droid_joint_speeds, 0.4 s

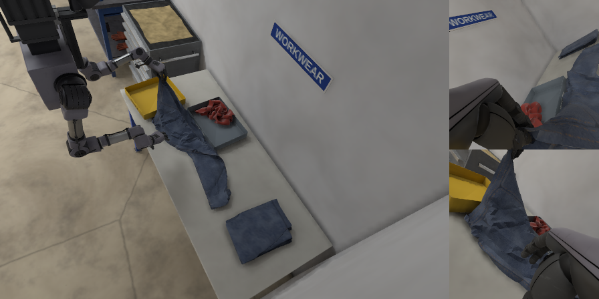R joints -17 -3 108 27 -50 -41, 393 -182 929, 18 10 -98, 85 48 20, 83, tips 15 -2 124, 25 96 126, 5 96 125, -15 96 122, -38 95 107. L joints 18 11 90 56 -69 -52, 586 198 1063, 24 -29 -93, -59 72 -37, 0, tips 11 -41 123, 21 -49 125, 5 -51 127, -11 -47 122, -28 -48 109. Torso joints 670. Base. Camera 50 -1195 2415, 39 43 -81, 86 -48 16

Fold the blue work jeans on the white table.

[0.00, 0.00, -0.01, 0.00, 0.01, 0.00, 0.13, 0.000, 0.000, 0.000, 0.000, 0.000, 0.000, 0.000, 0.000, 0.000, 0.000, 0.000, 0.000, 0.000, 0.000, 0.000, 0.00, -0.01, 0.00, -0.01, 0.00, 0.00, 1.00, 0.000, 0.000, 0.000, 0.000, 0.000, 0.000, 0.000, 0.000, 0.000, 0.000, 0.000, 0.000, 0.000, 0.000, 0.000, 0.003, 0.000, 0.000, 0.000]
